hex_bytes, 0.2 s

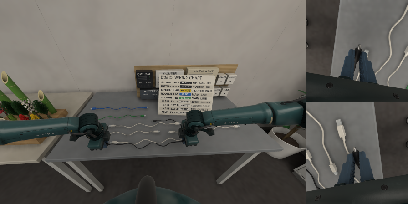R 170 492 316, 4 98 20, 5 20 -98, 11. L -251 494 297, -6 98 19, -5 -20 98, 11. Base. Camera 1333, 0 60 80, 100 0 0

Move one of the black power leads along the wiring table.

7EB85A957800800800FF07F07C494D800800800FFF800800800
